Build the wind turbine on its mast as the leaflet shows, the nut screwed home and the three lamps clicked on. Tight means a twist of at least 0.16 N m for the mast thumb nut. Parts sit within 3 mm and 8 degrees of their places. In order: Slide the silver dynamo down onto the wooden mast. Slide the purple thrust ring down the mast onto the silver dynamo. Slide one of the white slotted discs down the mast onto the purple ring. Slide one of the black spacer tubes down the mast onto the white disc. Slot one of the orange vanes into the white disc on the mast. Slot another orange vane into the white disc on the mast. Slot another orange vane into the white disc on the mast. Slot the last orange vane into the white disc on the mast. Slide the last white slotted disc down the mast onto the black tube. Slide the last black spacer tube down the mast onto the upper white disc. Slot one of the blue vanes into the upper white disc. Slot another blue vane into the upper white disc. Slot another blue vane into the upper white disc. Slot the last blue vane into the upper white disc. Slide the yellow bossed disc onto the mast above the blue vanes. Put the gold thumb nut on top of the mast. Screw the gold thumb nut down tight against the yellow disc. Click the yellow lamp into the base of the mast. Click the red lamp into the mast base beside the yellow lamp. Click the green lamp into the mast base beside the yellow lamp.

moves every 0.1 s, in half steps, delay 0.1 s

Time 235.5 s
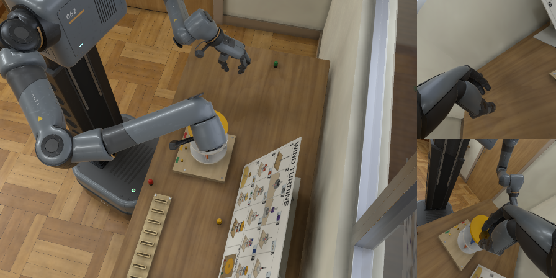C560 R495769412500600502480498598017t517529624i525563625m506563625r487542557e417724376 L519795490502600501401502513030t517477624i526430625m506430624r487460567e457761573

R518500584500466502500e559494539
R510514549500484500500
R501526516
R498520500
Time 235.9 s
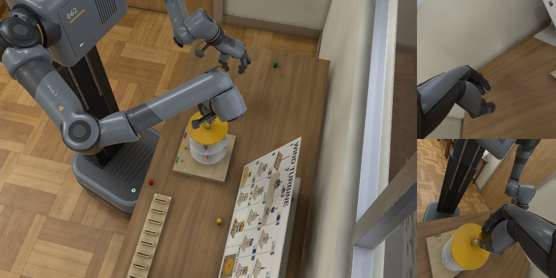C560 R498771424498600502465498594017t517529624i525563625m506563625r487542557e425725382 L519795490502600501401502513030t517477624i526430625m506430624r487460567e457762573

R497508496
R500500500
hold
R500500502502500500500
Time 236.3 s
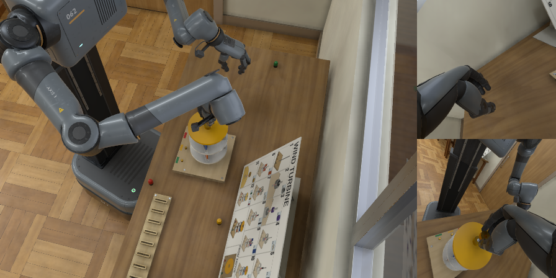C560 R497772424499600502465498594017t517529624i525563625m506563625r487542557e425725382 L519795490502600501401502513030t517477624i526430625m506430624r487460567e457762573

R498504500503500495500
R498508500503500493500
R498512500
R500512502
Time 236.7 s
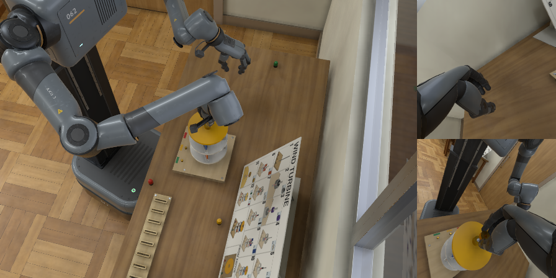C560 R497774424502600504465497594017t517529624i525563625m506563625r487542557e423727381 L519795490502600501401502513030t517477624i526430625m506430624r487460567e457762573

R502508502
R502504502
R500502502
R498502502
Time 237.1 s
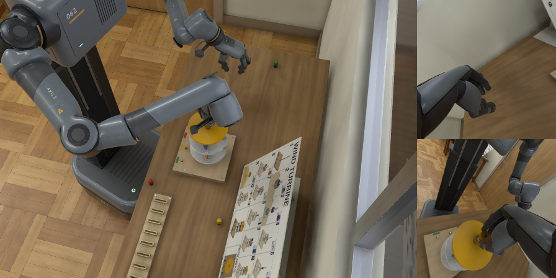C560 R498775424502600504465497594017t517529624i525563625m506563625r487542557e424727382 L519795490502600501401502513030t517477624i526430625m506430624r487460567e457761573

R496502501
hold
R497504496
hold
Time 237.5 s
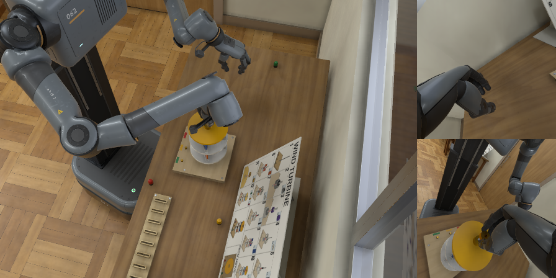C560 R497775424502600504465497594017t517529624i525563625m506563625r487542557e423727381 L519795490502600501401502513030t517477624i526430625m506430624r487460567e457762573

R499504496
R501506496
R502508498
R500512500
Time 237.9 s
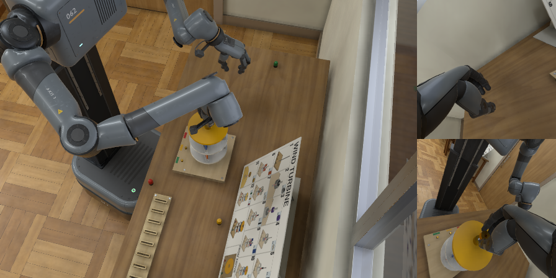C560 R497775424502600504465497594017t517529623i525563625m506563625r487542557e423727382 L519795490502600501401502513030t517477624i526430625m506430624r487460567e457761573

hold
R498512498
hold
R500512498
R500510498
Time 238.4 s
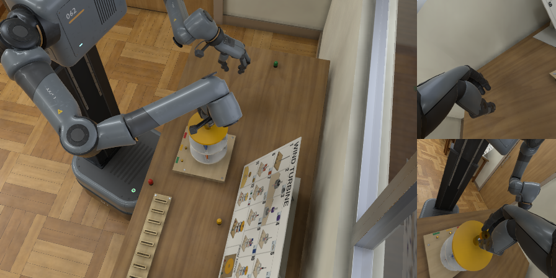C560 R497775424502600504465497594017t516529623i525563624m506563624r487542557e423727382 L519795490502600501401502513030t517477624i526430625m506430624r487460567e457761573

R498502498
R498492498
R500484498
R500478498
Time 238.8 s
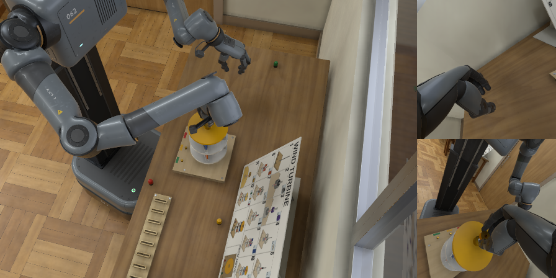C560 R497774424502600504465497594017t516529624i525563624m506563624r487542557e423727381 L519795490502600501401502513030t517477624i526430625m506430624r487460567e457762573

R498484500
hold
hold
hold
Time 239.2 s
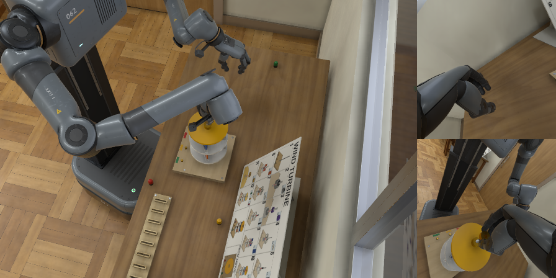C560 R497772424502600504465497594017t516529624i525563624m506563624r487542557e423726381 L519795490502600501401502513030t517477624i526430625m506430624r487460567e457762573

R502510498503500495500
R502516498507500493500
R500516498505500493500
R498514500
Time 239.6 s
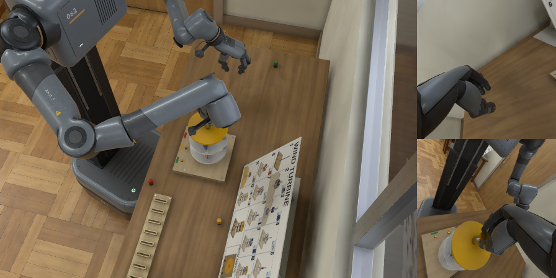C560 R497774424505600507465496594017t516529624i525563624m506563624r487542557e421728380 L519795490502600501401502513030t517477624i526430625m506430624r487460567e457762573

hold
R501504504
R500504502
R498504500
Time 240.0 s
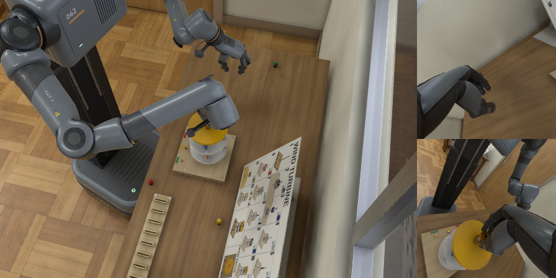C560 R497775424506600506465496594017t516529624i525563624m506563624r487542557e421729380 L519795490502600501401502513030t517477624i526430625m506430624r487460567e457761573

R498504498
R502504498
R504500497
R506498499
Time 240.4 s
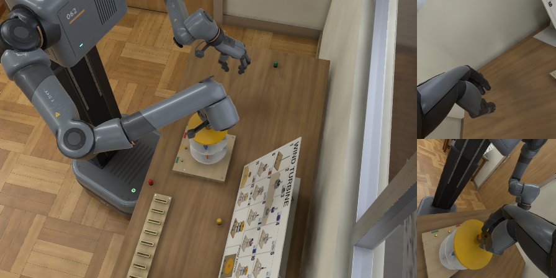C560 R497776423506600507465496593017t516529624i525563624m506563624r487542557e421729381 L519795490502600501401502513030t517477624i526430625m506430624r487460567e457762573

R504498501
R503500504
R501504504
R500506502
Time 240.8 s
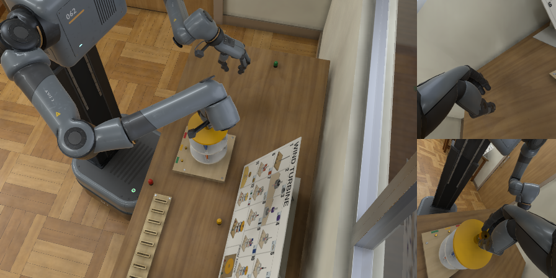C560 R497776424506600506465496594017t517529624i525563624m506563624r487542557e421729381 L519795490502600501401502513030t517477624i526430625m506430624r487460567e457762573

R500506500
hold
hold
hold
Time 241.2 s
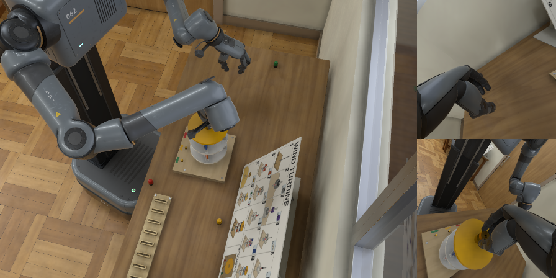C560 R497777424506600506465496594017t517529624i525563624m506563624r487542557e421729381 L519795490502600501401502513030t517477624i526430625m506430624r487460567e457762573

R500504502
R500508502500506500500t502525492m500487494r500501500
R500506502500536500500e470506481
R501504504500568500500
R501504504502584500500
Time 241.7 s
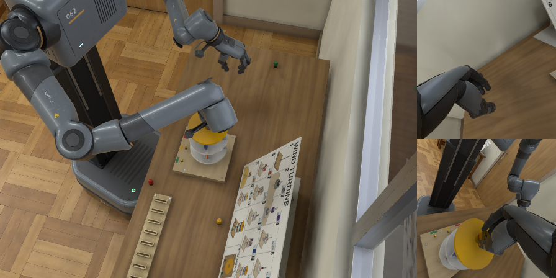C560 R497778424507600505482497598017t516529624i525563624m506563624r486543557e415730377 L519795490502600501401502513030t517477624i526430625m506430624r487460567e457761573

R503504504502588500500
R503506504500590500500
R504506501500590498500
R504506501502588498500
